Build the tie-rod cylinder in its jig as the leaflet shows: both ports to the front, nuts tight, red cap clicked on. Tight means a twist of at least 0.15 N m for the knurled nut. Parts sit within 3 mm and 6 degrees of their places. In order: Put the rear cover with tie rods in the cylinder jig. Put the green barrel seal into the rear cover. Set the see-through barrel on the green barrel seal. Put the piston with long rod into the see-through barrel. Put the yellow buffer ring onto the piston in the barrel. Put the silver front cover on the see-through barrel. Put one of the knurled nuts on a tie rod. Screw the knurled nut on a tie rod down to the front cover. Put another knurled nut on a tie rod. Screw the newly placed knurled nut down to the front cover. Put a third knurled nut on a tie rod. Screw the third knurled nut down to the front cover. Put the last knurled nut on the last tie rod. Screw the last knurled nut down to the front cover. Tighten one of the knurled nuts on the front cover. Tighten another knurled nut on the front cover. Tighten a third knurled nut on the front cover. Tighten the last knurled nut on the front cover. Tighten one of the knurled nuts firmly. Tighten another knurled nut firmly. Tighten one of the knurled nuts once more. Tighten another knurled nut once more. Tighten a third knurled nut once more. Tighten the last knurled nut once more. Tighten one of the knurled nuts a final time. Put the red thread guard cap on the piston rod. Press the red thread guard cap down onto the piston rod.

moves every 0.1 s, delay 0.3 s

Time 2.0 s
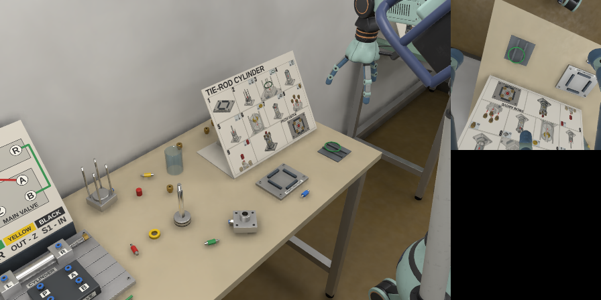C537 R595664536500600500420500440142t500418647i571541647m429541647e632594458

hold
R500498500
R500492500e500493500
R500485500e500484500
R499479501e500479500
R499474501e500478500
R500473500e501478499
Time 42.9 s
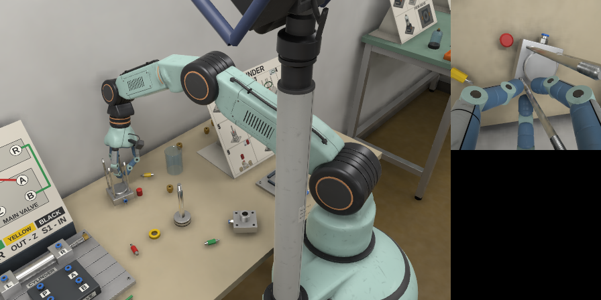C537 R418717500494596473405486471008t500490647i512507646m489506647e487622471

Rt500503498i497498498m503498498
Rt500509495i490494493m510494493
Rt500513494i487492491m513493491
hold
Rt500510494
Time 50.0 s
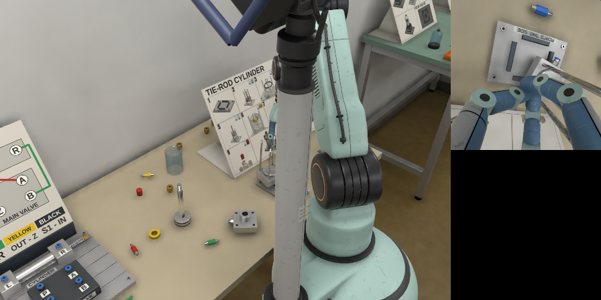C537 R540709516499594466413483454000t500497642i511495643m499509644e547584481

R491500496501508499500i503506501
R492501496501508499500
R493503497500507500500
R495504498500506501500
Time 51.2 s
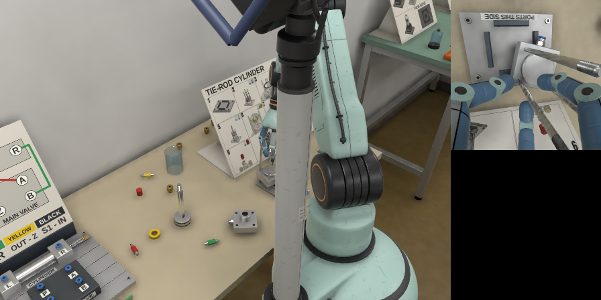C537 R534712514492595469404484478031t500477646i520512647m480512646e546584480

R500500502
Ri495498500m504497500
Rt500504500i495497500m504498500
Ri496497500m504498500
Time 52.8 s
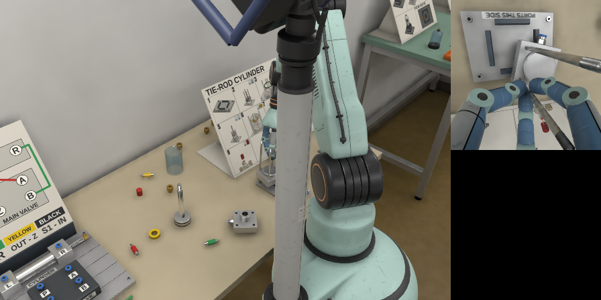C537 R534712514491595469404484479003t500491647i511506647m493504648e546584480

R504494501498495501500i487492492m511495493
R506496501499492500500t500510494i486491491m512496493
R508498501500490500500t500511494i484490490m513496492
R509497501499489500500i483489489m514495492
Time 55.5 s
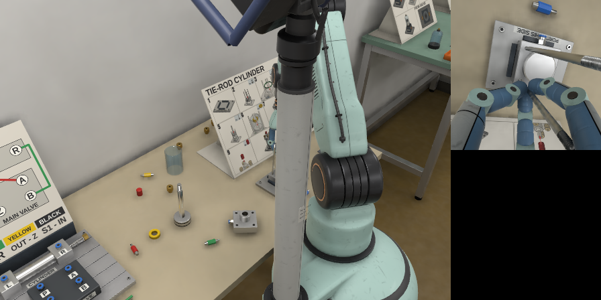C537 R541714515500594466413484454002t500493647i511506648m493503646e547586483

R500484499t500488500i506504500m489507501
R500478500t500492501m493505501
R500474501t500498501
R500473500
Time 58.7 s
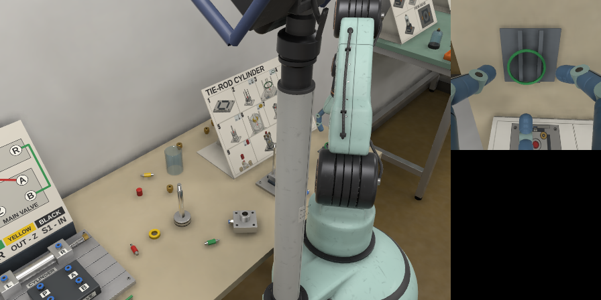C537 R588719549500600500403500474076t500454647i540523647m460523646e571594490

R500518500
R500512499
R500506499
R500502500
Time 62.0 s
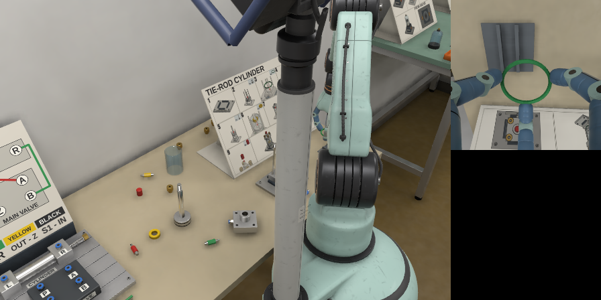C537 R577703540500600501403500474051t500462647i533519647m479512646e564581478

R464475469
R462484467
R460493465
R461501465500500501500
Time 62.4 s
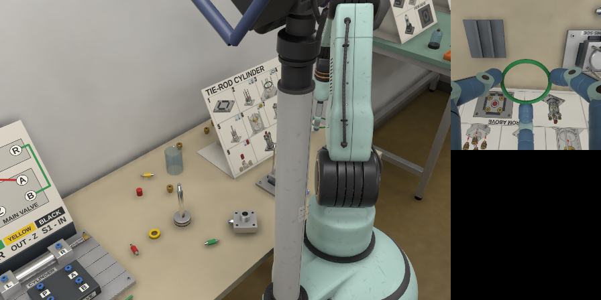C537 R566690530500600501403501474051t500462647i533519647m479512646e557570461

R464507468
R470509473
R478509481
R485507488
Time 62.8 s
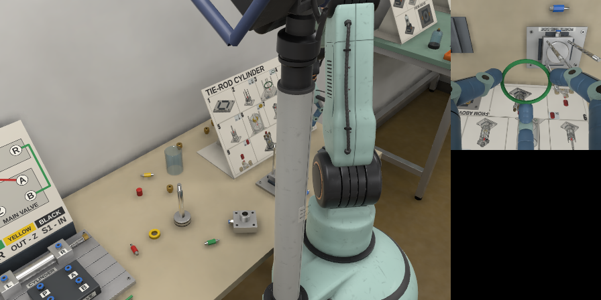C537 R547688513500600501403501474051t500462647i533519647m479512646e552566450

R493504495
hold
R500500500
hold
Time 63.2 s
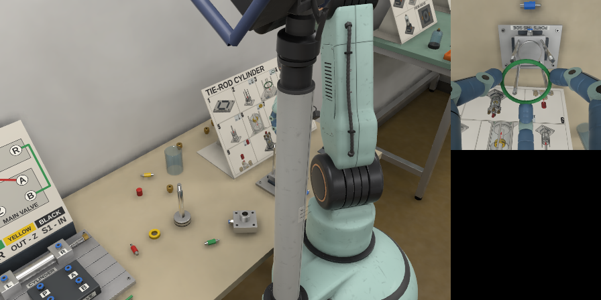C537 R540691507500600501403500474051t500462647i533519647m479512646e550565448

R500501500
R499504500499499500500
R498506501
R499507501499499499500
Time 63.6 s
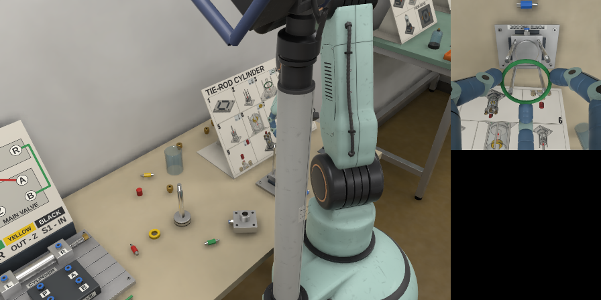C537 R540691507500600501403500474051t500462647i533519647m479512646e550565448

R500507500
R500507499
R500506499m505498499
R500504500
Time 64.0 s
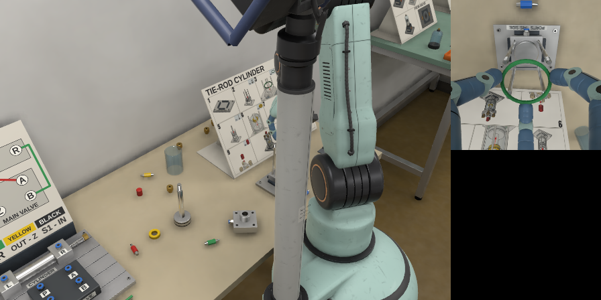C537 R540694508500600499404500473051t500462647i533519647m479512646e549566451

hold
hold
hold
R500507499
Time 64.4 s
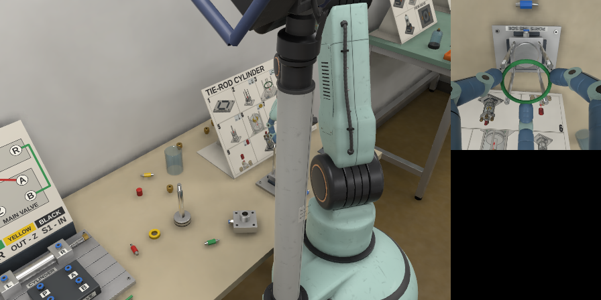C537 R540696507500600499404500473051t500462647i533519647m479513646e549567452

R500515499501500501500
R500520500
R501523501
R501525500
R500526500
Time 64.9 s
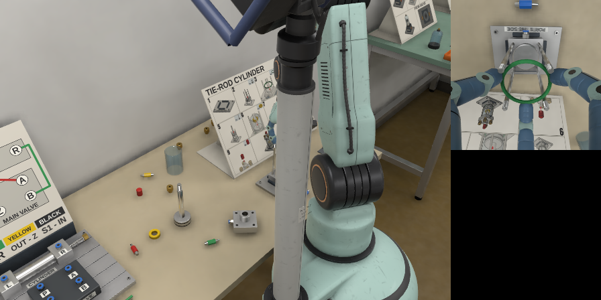C537 R540701507500600500404500473051t500462647i533519647m479513646e548569456

R500523500
R500520500
R500516499
R500511499
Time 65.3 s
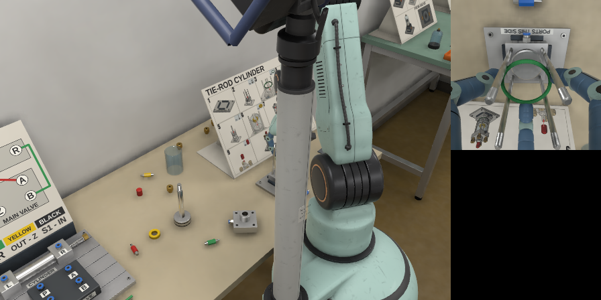C537 R540712508500600500404500473051t500462647i533519647m479513646e547574466

R500506500
hold
hold
hold
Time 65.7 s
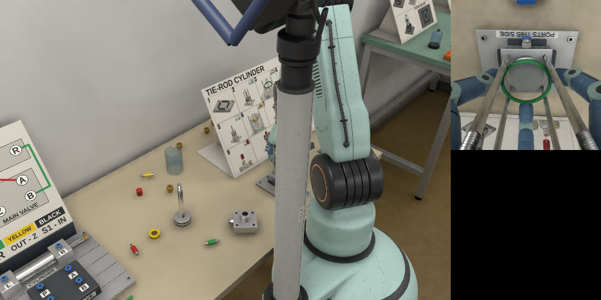C537 R540717507500600500404500473051t500462647i533519647m479513646e546576470

Rt500503499i496498499m503499499
Rt500500501i499500500m501500500
Rt500498500i502501500m498501500
Rt500496500i504502500m496502500
Rt500490500i509505500m485508500
Ri508504500m483510500
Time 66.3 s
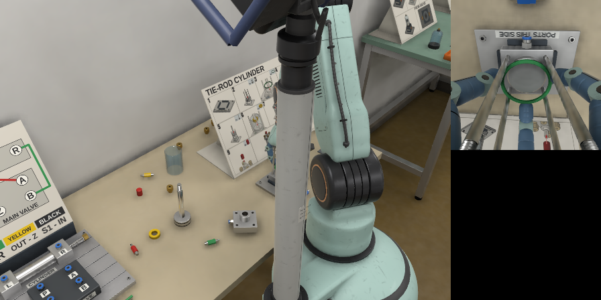C537 R540718507500600500404500473053t500461647i534520647m478513647e546576470

Rt500497500i503501500
Rm493504500
R500496500
R500488500m499500500
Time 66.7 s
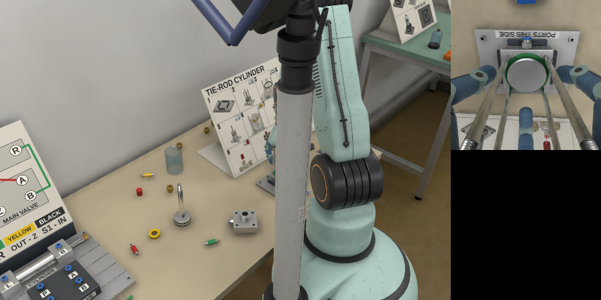C537 R540717507500600500404500473075t500452647i541524647m464521647e546576470

R500480499
R500474500
R500472500
R500471500
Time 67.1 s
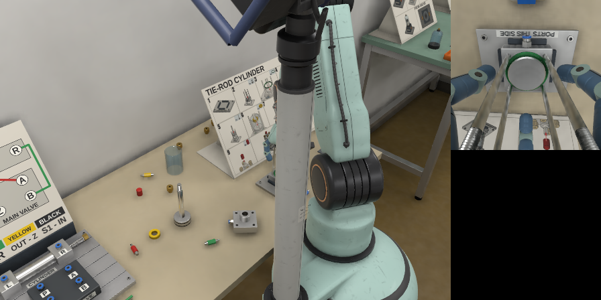C537 R540713507500600500404500473077t500454647i541523647m460523647e546574466

R500472500
R500472501
R499474500t500503499i497498499m503498499
R496475499t500506499i492495499m508496499
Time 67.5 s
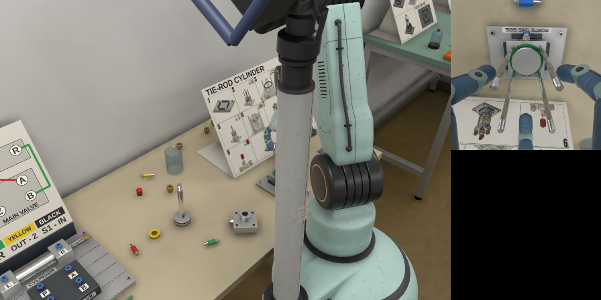C537 R540702507500600501404500473077t500454647i540523647m460523647e549568455

R487481498t500502500i497498500m503498500
R475487496t500499500i501501500m498501500
R462493493
R452497492t500498500m497502500
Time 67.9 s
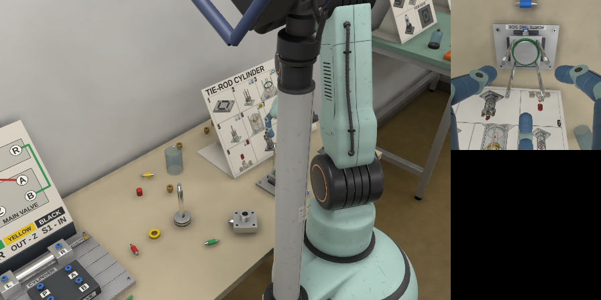C537 R537690507500600501404500473066t500458646i535520646m465520646e550565447

R447499493
R444501495
R444503498
R443505502
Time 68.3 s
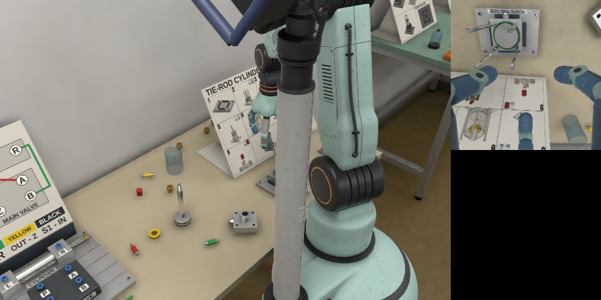C537 R521688504500600500404500473073t500455646i538522646m461522646e545565446

R445508508
R446511512
R449514515
R449517519
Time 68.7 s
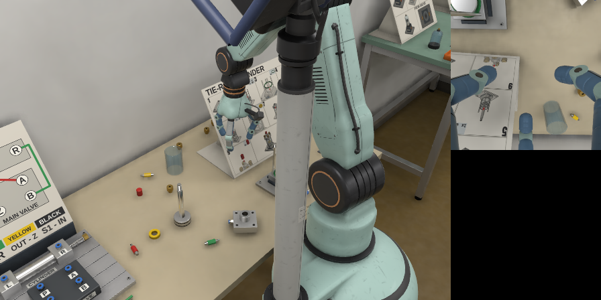C537 R497689504501600500404501473073t500455646i538522646m461522646e533570452

R452519522
R454522524500500501500
R459523523
R464521522
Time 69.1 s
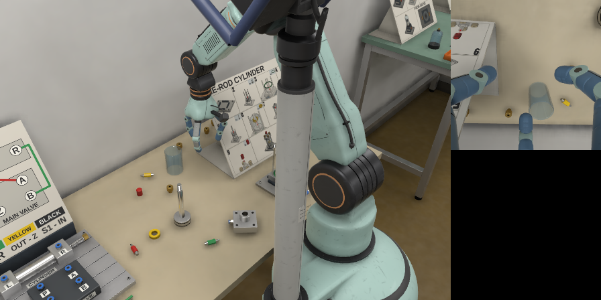C537 R474695511501600500404501473073t500455646i538522646m461522646e519581462

R472517518
R481513513
R489508508
hold
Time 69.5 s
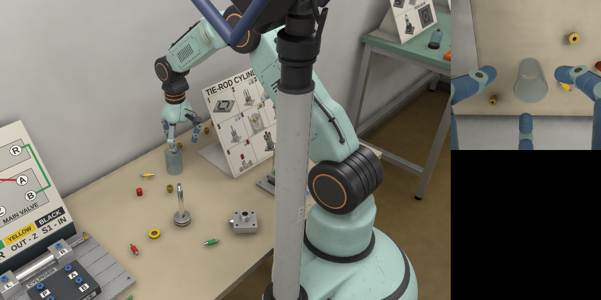C537 R457704520501600499404500473073t500455646i538522646m461522646e508594470

hold
hold
hold
R500505501
